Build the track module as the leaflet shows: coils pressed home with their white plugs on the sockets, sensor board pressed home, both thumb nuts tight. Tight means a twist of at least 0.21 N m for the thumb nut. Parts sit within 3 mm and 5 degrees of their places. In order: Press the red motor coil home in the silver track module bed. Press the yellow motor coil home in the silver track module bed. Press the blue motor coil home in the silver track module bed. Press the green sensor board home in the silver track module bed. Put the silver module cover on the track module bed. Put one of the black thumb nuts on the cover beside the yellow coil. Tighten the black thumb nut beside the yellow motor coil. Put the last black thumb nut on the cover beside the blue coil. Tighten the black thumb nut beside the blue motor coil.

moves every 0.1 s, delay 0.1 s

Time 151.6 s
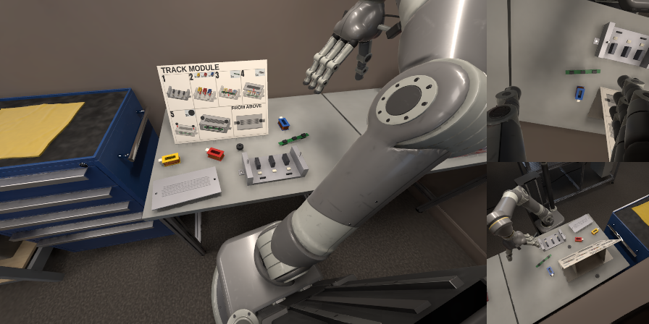C551 R577559385500600500406500466152t500408676i530590678m500590678r470590678e561532297

hold
R500499500
R500495500e500496500
R499491500e500490500
R499487500e500486499
R500483500e500483500
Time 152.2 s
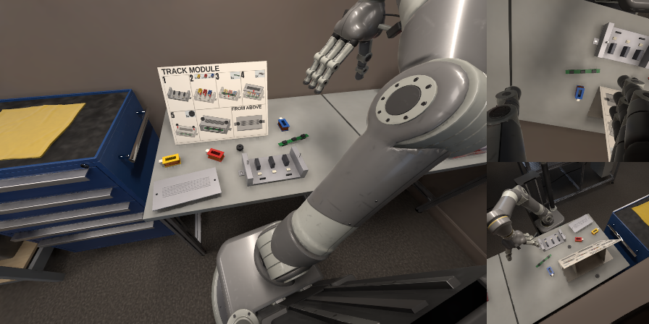C551 R576559385500600500406500466152t500408676i530590678m500590678r470590678e561532297

R500479500e500481501
R500476500e502481502
R500475500e507483502
R501476500e506482501
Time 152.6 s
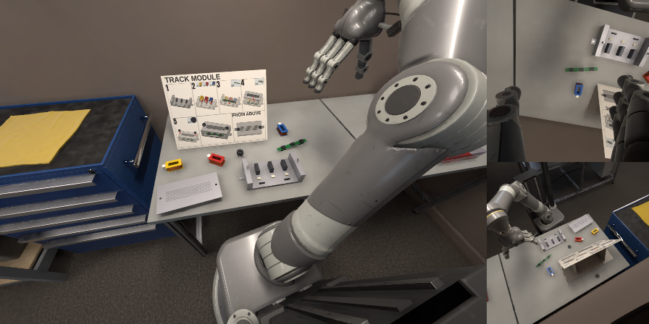C551 R576558385500600500406500466152t500408676i530590678m500590678r470590678e561532298

R501479500e500478500
R499478500e499478500
R499478500e499478500
R501479500e499478499
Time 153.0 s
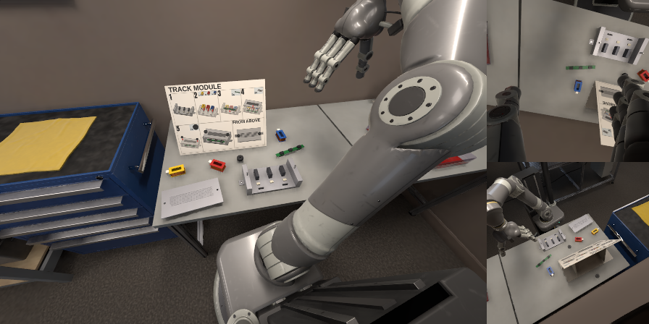C551 R576557385500600500406500466152t500408676i530590678m500590678r470590678e563533298

R500479500e499479500
R500478500e501480500
R500477500e501479500
R500477500e500479500
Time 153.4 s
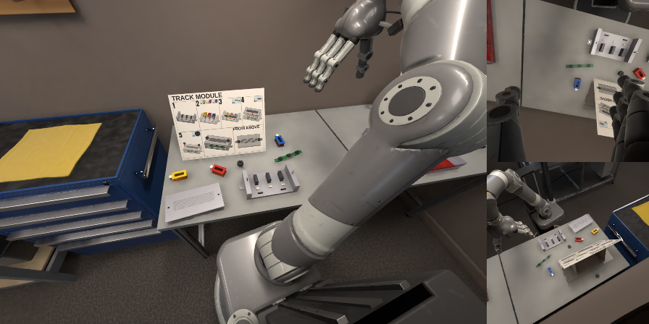C551 R576557385500600500406500466152t500408676i530590678m500590678r470590678e563533298

R500478500e500478500
R500478500e499478500
R500478500e499478500
R500478500e499478500
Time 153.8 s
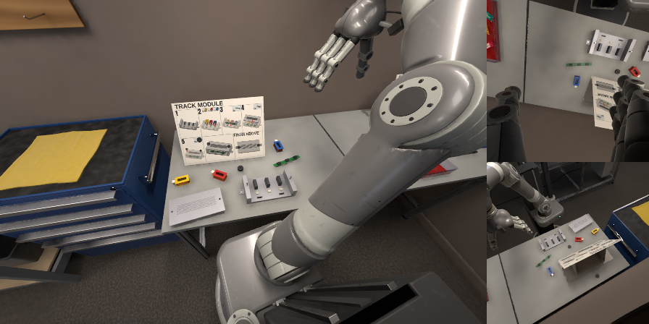C551 R577558385500600500406500466152t500408676i530590678m500590678r470590678e563533298

R500477500e500479500
R500478500e499478499
R500478500e499478499
R500477500e501479500
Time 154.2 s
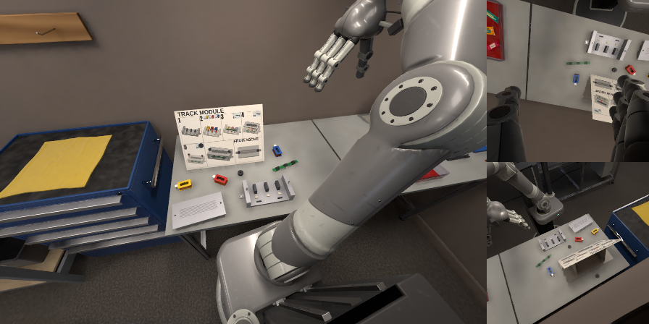C551 R577558385500600500406500466152t500408676i530590678m500590678r470590678e563533298

R500478500e499478500
R500478500e499478500
R499478500e500479500
R500479500e498478499
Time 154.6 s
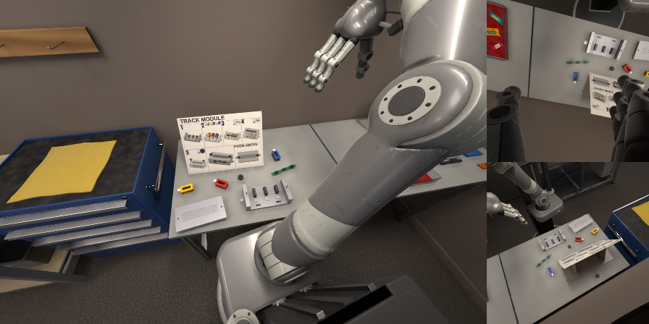C551 R576558385500600500406500466152t500408676i530590678m500590678r470590678e563533298

R501482500e493476498
R500486500e495479497
R499491500e499487498
Re500495499
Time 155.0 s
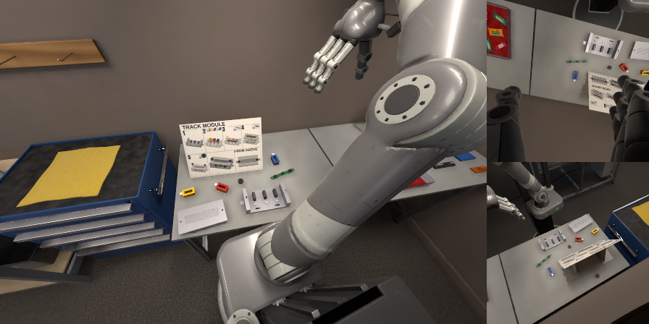C551 R576559385500600500406500466152t500408676i530590678m500590678r470590678e561532297

R500498500
hold
hold
hold
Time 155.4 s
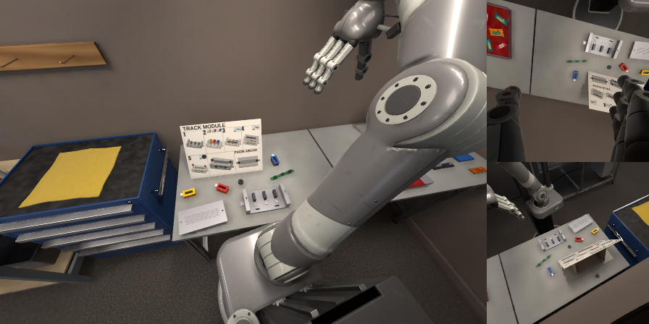C551 R576559385500600500406500466152t500408676i530590678m500590678r470590678e561532297

B499500502
B492500511
R500500499 B479500526
R500499497 B467499543
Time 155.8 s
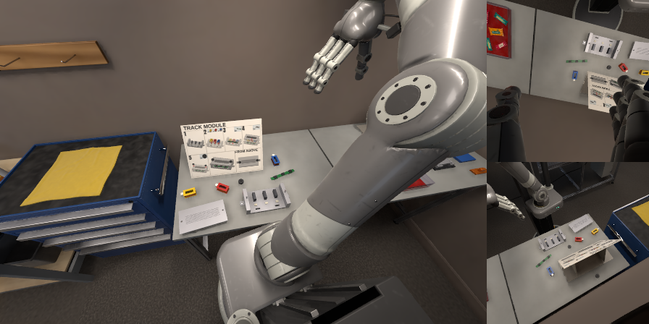C551 R577559385500600500406500466152t500408676i530590678m500590678r470590678e561532296

B458498556
R498499500 B452497562
B451497563
B454497559
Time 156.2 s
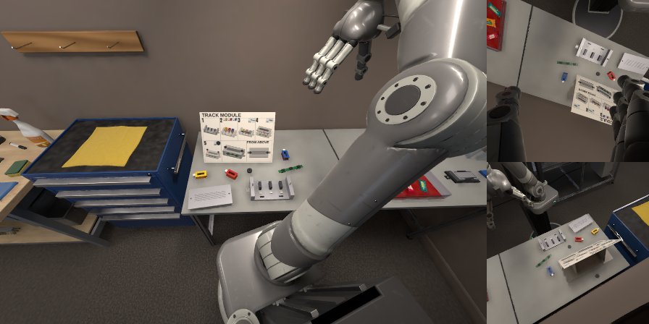C551 R576559385500600500406500466152t500408676i530590678m500590678r470590678e561532297

B461498549
B471499535
R501500501 B484500519
hold
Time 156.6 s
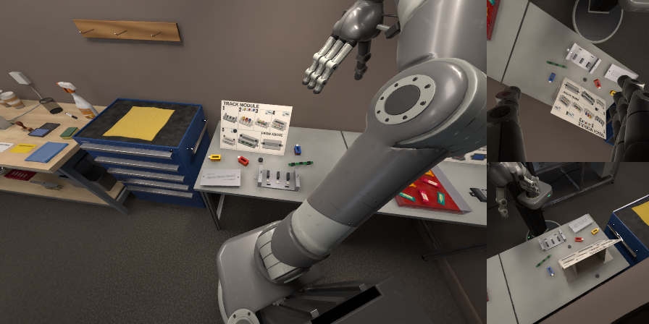C551 R576559385500600500406500466152t500408676i530590678m500590678r470590678e561532298

R501501502
hold
hold
hold
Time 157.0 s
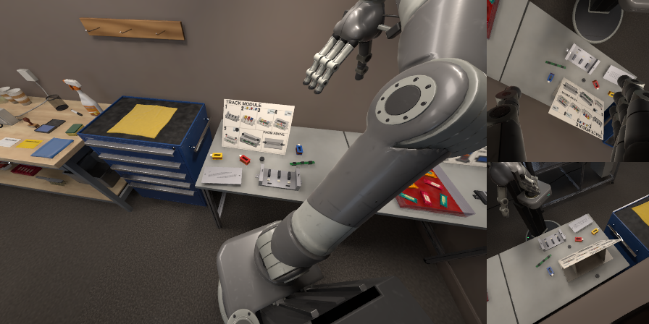C551 R577559385500600500406500466152t500408676i530590678m500590678r470590678e561532297

hold
hold
Ri500506497r500506497
Ri500517492r500517492
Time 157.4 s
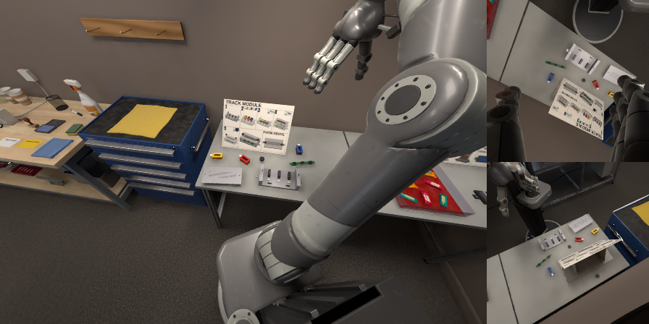C551 R577559385500600500406500466152t500408676i530590678m500590678r470590678e561532297

Ri500524487r500524487
Ri500526483r500526483
Ri500518486r500518486
Ri500511491r500511491
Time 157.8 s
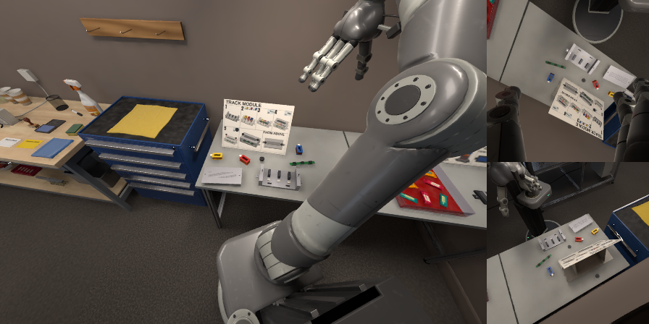C551 R577559385500600500406500466152t500407676i530614666m500590678r470614666e561532297

hold
hold
R493510502500501500500t500504500m500496500
R486521505500504500500t500512500m500488500
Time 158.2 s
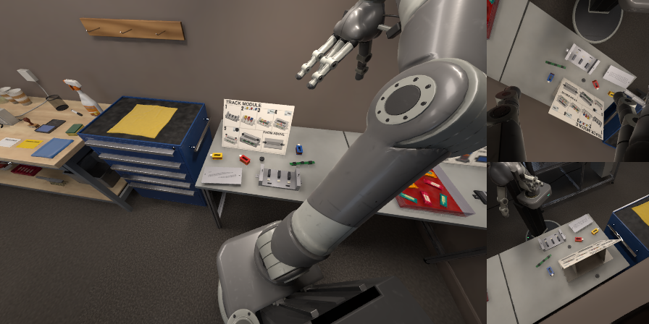C551 R577559385500600500406500466152t500407676i530625657m500590678r470625657e561532297

R478531508501510500500m500489500
R473539509503515501500t500510499m500490499
R471544510503518501500t500508499m500490499e496496487
R471545511503519500500t500507500m500489500e497497492
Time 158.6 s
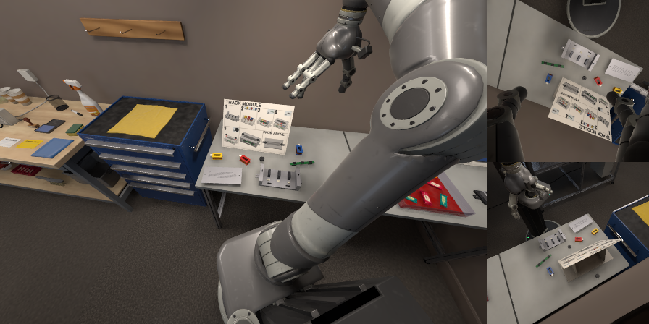C551 R568572388500600501402500480134t500420676i530625657m500577678r470625657e560530293

R471545512504519500500t500507500m500488500
R470545511504519501500t500507500m500488500
R469546511504519501500t500507500m500495500
R469547513504520500500t500508500m500495500
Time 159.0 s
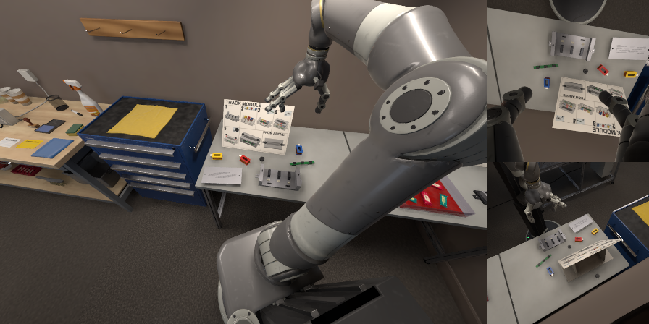C551 R555593393501600504400501510111t500428676i530625657m500562678r470625657e558529292

R469547514504520500500t500508500m500496500
R469546513504519500500t500509500e501504516
R471546513504519499500t500501500i500499501m500494500r500499501e502506519
R472546513504519499500t500507500i500494505m500483499r500494505
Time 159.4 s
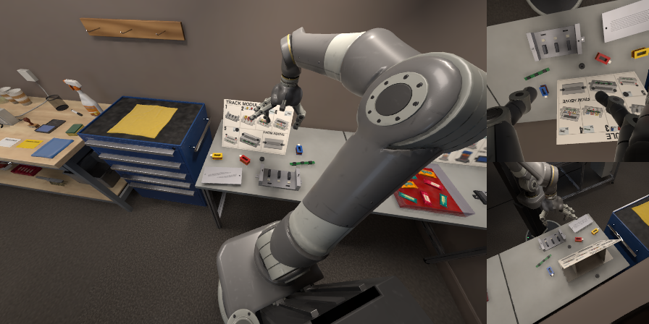C551 R541614399504600507408501540097t500437676i530625657m500557678r470625657e557530298

R471546512503518499500t500502499i500499500m500501500r500499500
R472545511503516499500t500501499i500501499m500504500r500501499
R472546513503510500500t500501500m500509501
R471546514502504500500m500504500e503518536
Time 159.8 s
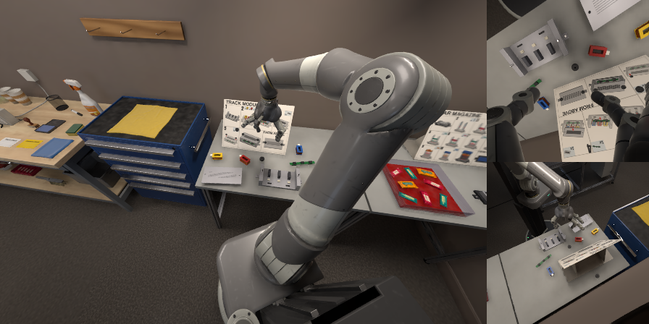C551 R529634404509599509423501564089t500440676i530623658m500553678r470623658e556534310

R470547513e502521538
R470547513t500501500e498523538
R470547512
R470548511
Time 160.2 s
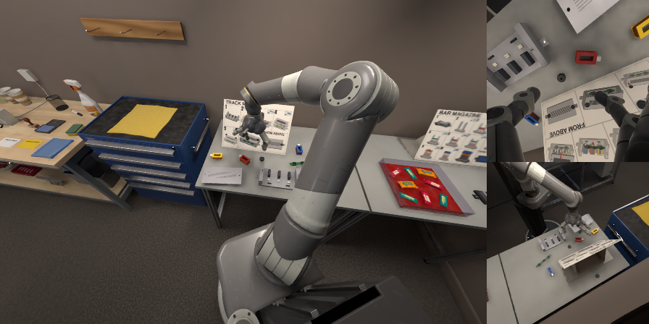C551 R516655410510599509426501567092t500441676i530624657m500557678r470624657e556543327

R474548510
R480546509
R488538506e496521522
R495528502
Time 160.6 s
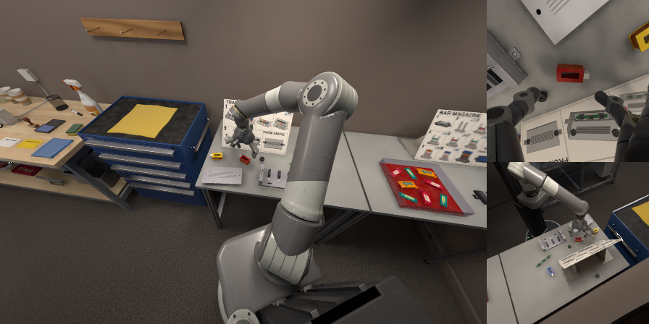C551 R505676414510599509425501567092t500441676i530624657m500557678r470624657e551554342

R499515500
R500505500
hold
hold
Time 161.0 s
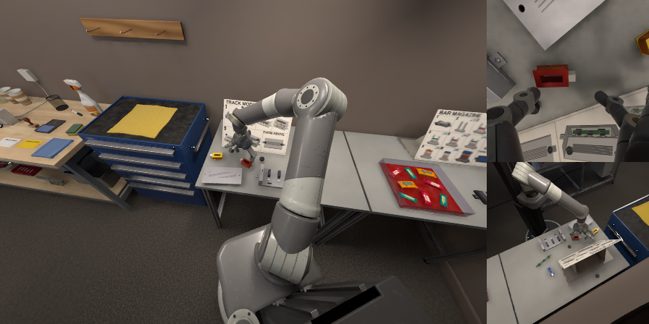C551 R503683415510599510425501566092t500441676i530624657m500557678r470624657e550559346

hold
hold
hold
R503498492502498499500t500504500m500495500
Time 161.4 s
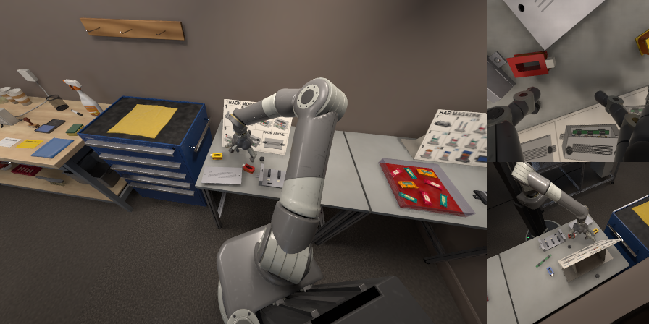C551 R503683415509599510425500566092t500441676i530624657m500557678r470624657e550559346

R505496483504495497500
R506494476507493494500t500504500
R506494473509491493500m500495500
R505495473508491494500t500508500i500495505m500487499r500495505e491477477
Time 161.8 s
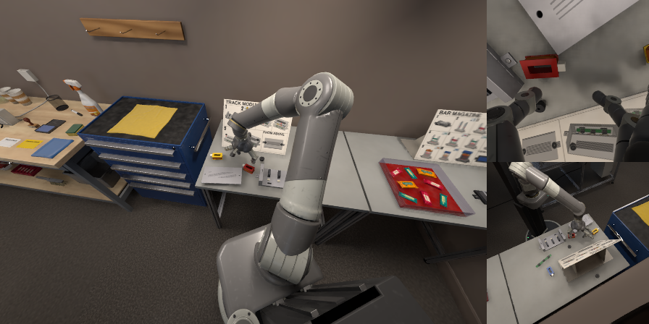C551 R505682409513598517421500561085t500444676i530624657m500552678r470624657e548552341

R505497477506493496500t500501500i500501500m500501500r500501500
R503504486504496497500i500501499r500501499
R500510494
R499508498
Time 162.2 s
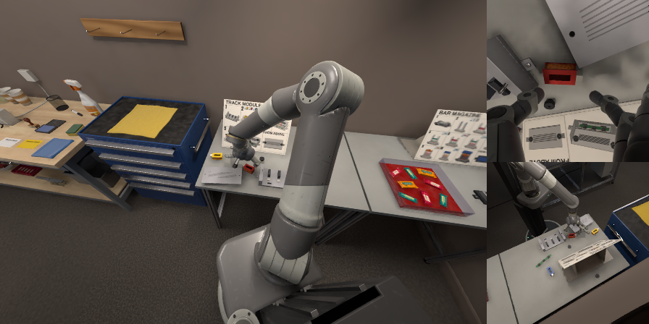C551 R507681400517594529415500552079t500447676i530624658m500549678r470624658e545544333

Ri500503497m500501500r500503497
Ri500504496r500504496
hold
R500501500
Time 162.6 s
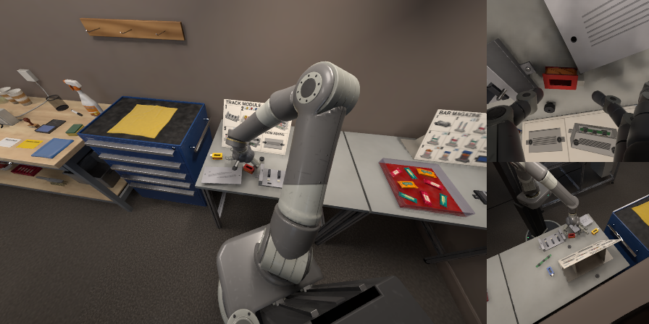C551 R507683399518594529415500552082t500446676i530622660m500552678r470622660e544545334

R502502496500499500500i500503497r500503497
R503504493
R502507494
R501511498
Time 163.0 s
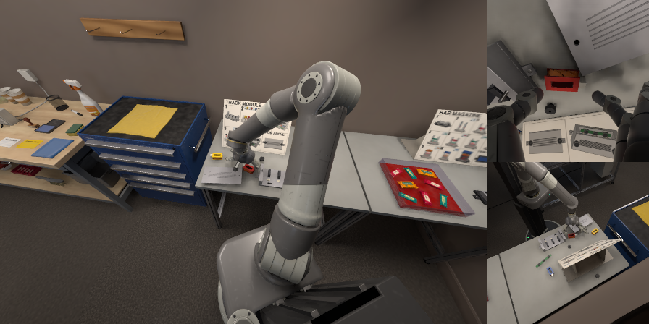C551 R508684398518594529414500551082t500446676i530621660m500552678r470621660e544545334

R500513500i500503497r500503497
R500513500
R500509500
R500506500i500503497r500503497
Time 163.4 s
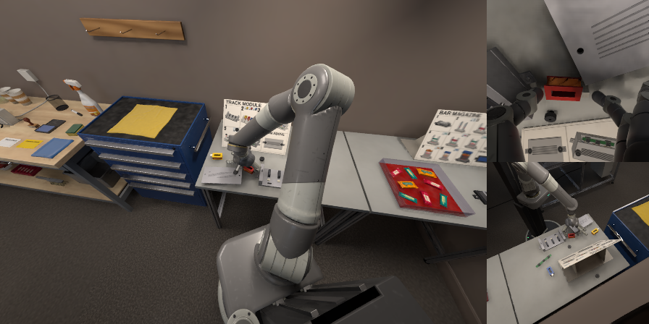C551 R508690397518594529414500551082t500446676i530620661m500552678r470620661e544547337

hold
Ri500503497r500503497
Ri500503497r500503497
Ri500503497r500503497
Rt500504500i500507494m500496500r500507494
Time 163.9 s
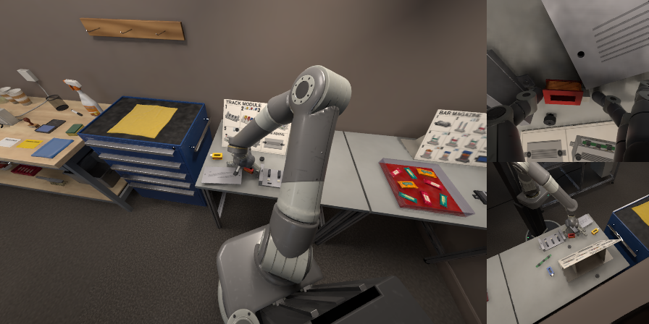C551 R508691397518594529414500551082t500446676i530617663m500552678r470617663e543548338

Rt500511500m500489500
Rt500506500i500506495m500491500r500506495
Rt500513498i500499501m500481497r500499501
Rt500520496i500493505m500470493r500493505
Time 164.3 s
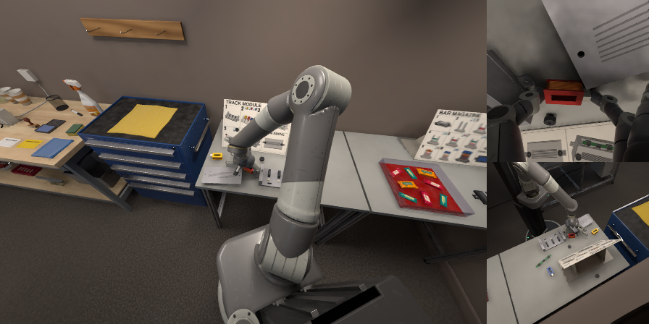C551 R508691397518594529414500551071t500451676i530623658m500546678r470623658e543548338

Rt500522496i500490508m500467492r500490508
Rt500525495i500492506m500464491r500492506
R500499500i500492506r500492506
R500497500500501500500i500492505r500492505
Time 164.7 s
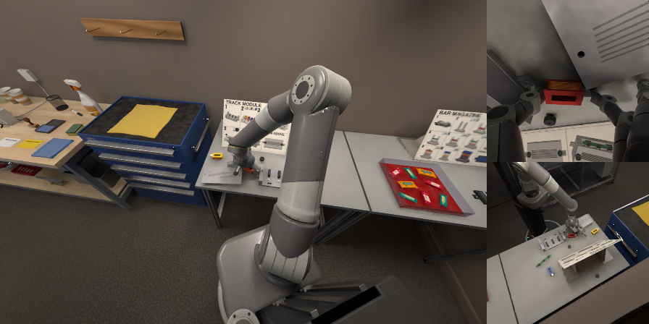C551 R508691397518594529414500551068t500453676i530614666m500545678r470614666e543548338

R500490500500506500500i500492505r500492505
R500483500500513500500i500493504r500493504
R501482500500522500500i500493504r500493504
R503484500500530499500e493500501
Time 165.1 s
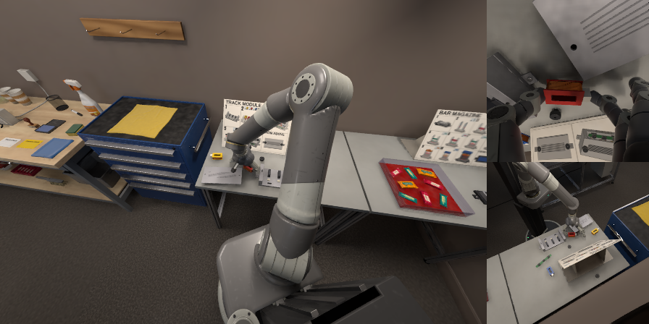C551 R508686397521594526423500563068t500453676i530604672m500545678r470604672e543547336

R504484501500535499500i500495502r500495502e494503504
R506485500500537500500
R509485498500537500500i500496501r500496501
R511486497500537500500i500496502r500496502
